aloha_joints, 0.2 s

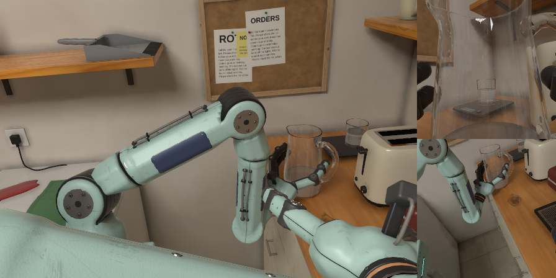R joints 2 7 -3 110 30 81 -24, 514 -91 340, 13 92 -37, 91 -26 -33, 152, tips 0 -92 177, 15 90 178, -15 90 178. L joints -4 61 -28 122 150 151 -147, 639 471 118, 70 59 40, 64 -77 1, 121, tips 0 73 176, 15 -71 178, -15 -71 178. Torso joints 506. Camera 356 -439 642, -1 90 -43, 100 -3 -8
[-0.062, 1.059, -0.482, 2.122, 2.612, 2.636, -2.558, 0.80, 0.000, 0.073, 0.176, 0.015, -0.071, 0.178, -0.015, -0.071, 0.178, 0.034, 0.122, -0.046, 1.922, 0.526, 1.420, -0.419, 1.00, 0.000, -0.092, 0.177, 0.015, 0.090, 0.178, -0.015, 0.090, 0.178, 0.506]

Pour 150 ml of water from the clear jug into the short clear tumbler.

[-0.102, 1.080, -0.507, 2.163, 2.618, 2.687, -2.559, 0.87, 0.000, 0.079, 0.176, 0.015, -0.077, 0.178, -0.015, -0.077, 0.178, 0.035, 0.121, -0.046, 1.923, 0.526, 1.420, -0.419, 1.00, 0.000, -0.092, 0.177, 0.015, 0.090, 0.178, -0.015, 0.090, 0.178, 0.506]
